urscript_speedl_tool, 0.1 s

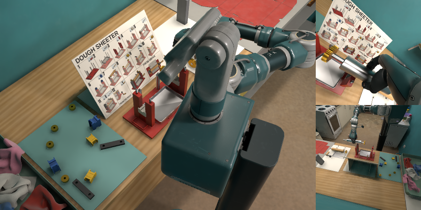R 108 989 1014, 4 100 -3, -76 4 65, 35, tips 13 18 124, 23 68 126, 6 69 125, -10 43 56, -22 42 51. Base. Camera 1220, 0 80 60, 100 0 0

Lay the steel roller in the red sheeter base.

speedl(in_tool([0.158, 0.021, -0.001, 0.10, 0.00, 0.00]), a=5)
rq_move(200)
set_thumb([0.000, 0.000, 0.000])
set_index([0.000, 0.000, 0.000])
set_middle([0.000, 0.000, 0.000])
set_ring([0.000, 0.000, 0.000])
set_little([0.000, 0.000, 0.000])
set_base([0.000, 0.000, 0.00])
